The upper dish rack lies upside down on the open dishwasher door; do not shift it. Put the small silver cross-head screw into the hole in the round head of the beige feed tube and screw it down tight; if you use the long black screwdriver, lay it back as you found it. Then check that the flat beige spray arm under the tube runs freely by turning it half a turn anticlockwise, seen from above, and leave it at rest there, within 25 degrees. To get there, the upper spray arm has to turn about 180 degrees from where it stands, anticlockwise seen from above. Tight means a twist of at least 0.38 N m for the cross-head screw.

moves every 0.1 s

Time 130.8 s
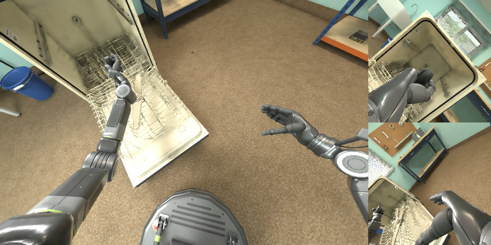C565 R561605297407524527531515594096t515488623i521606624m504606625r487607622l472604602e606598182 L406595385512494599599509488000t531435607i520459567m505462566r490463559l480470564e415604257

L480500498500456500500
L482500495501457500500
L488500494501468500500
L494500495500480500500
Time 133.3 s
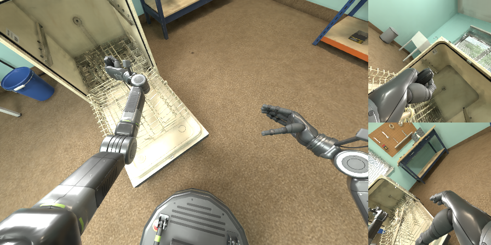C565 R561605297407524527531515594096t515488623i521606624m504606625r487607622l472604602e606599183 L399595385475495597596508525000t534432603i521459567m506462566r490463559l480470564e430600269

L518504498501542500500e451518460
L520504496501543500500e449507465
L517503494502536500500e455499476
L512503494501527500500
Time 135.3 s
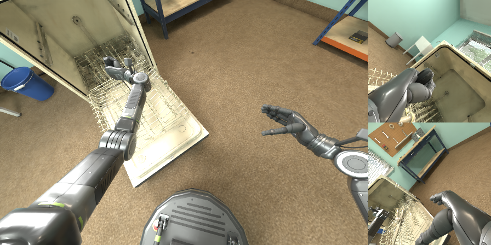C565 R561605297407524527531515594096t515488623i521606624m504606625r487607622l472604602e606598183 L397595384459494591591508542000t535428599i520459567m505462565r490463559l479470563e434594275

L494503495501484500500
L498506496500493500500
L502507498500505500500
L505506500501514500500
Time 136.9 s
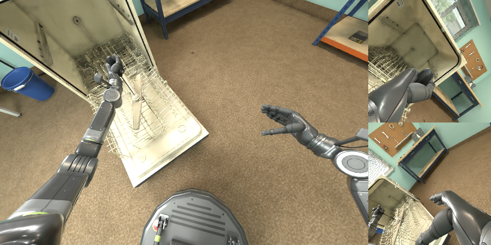C565 R561605297407524527531515594096t515488623i521606624m504606625r487607622l472604602e606599183 L413595383555495583583508445000t535427598i519459568m505462566r490463559l479470563e400598253

L502500496e498500498
L503500496501501500500e497499499
hold
L502500496
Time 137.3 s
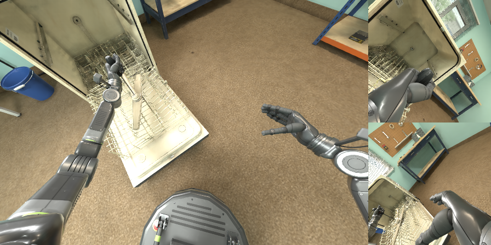C565 R561605297407524527531515594096t515488623i521606624m504606625r487607622l472604602e606599183 L413595383556495583583508445000t535427598i519459568m505462566r490463559l479470563e400598253

L501499497501499500500
L498499498502491500500e507504500
L495499500502483500500
L493500501501478500500
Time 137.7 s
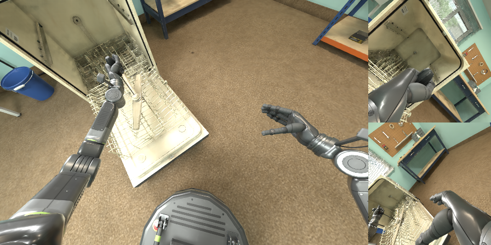C565 R561605297407524527531515594096t515488623i521606624m504606625r487607622l472604602e606599183 L412595383545494589589509456000t535427598i519459568m504462566r490463559l479470563e402600253

L489500502501472500500
L484500503501466500500
L482501501501461500500t498490489i502499494m502497497r501498499
L481501498500460500500i503500492r501497498
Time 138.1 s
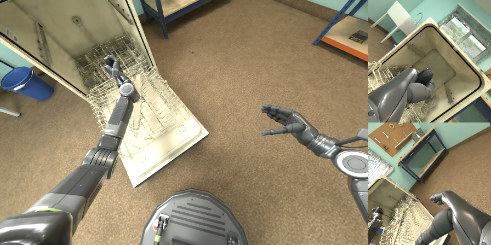C565 R561605297407524527531515594096t515488623i521606624m504606625r487607622l472604602e606598183 L404595385502494600600509499000t535427598i520459568m505462566r490463559l479470564e418602261

L484501496500462500500i503500493m503496498
L487501495501467500500i503500493
L490501494501471500500i502500493m500497498
L493502494501480500500i501500493m498497497r499497498
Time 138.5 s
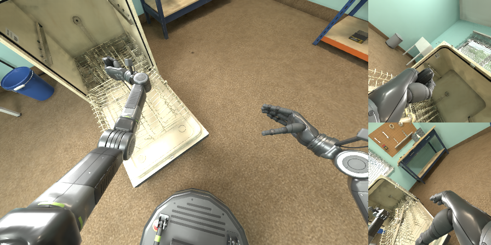C565 R561605297407524527531515594096t515488623i521606624m504606625r487607622l472604602e606598183 L396595384457494590590509543000t536426596i522459567m507462566r491463559l480470563e434593276

L497505495501490500500
L498508496
L498510497
L501511498501505499500
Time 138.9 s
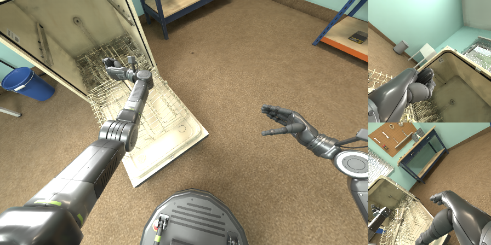C565 R561605297407523527531515594096t515488623i521606624m504606625r487607622l472604602e606599183 L395596384451494587586509550000t536426596i521459567m506462566r490463559l480470563e436589280

L504511500501515499500e481526477
L507511500501522499500i499498495r500499499
L510510500502525500500i498499494r499498499
L511510499503526500500i498499493m499497496r499497498
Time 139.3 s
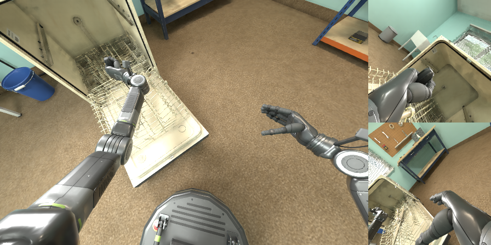C565 R561605297407524527531515594096t515488623i521606624m504606625r487607622l472604602e606599183 L399596386476496597597508524000t536426596i520459568m506462567r490464560l480470564e427599269

L511509498503527500500i498500493
L512510497502527500500m499498495
L512510496502527500500e463503477
L512509495502527500500
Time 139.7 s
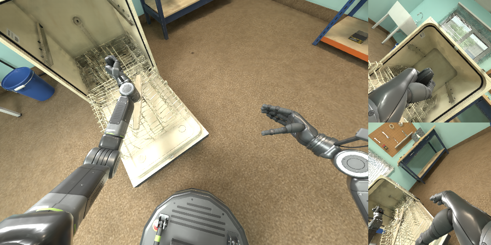C565 R561605297407524527531515594096t515488623i521606624m504606625r487607622l472604602e606599183 L406596386513496599599508488000t536426596i519459568m505462566r490463560l480470564e414603259

L511509494502527500500
L511508493502527499500
L511508491502527499500e467486490
L509509491502522499500
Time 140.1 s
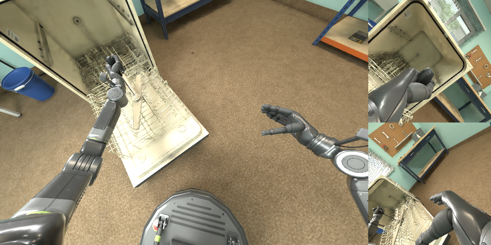C565 R561605297407524527531515594096t515488623i521606624m504606625r487607622l472604602e606599183 L412596384547495588588508453000t536426596i519459568m505462566r490463560l480470564e401598255

L505509493501512499500
L503509494501505499500i501499495m500497497r500499499
Li502500494r500498498
Li503500493m501497497r500497497
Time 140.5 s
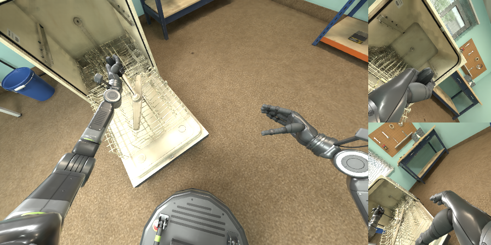C565 R561605297407523527531515594096t515488623i521606624m504606625r487607622l472604602e606599184 L413596384555496583583509445000t536425595i520459568m505462567r490464560l480470563e398597254

L502507495m501498495
L503503496m500498494r499497497
L502498497502500498500i501500492m499499493
L499497500501492498500e505503502
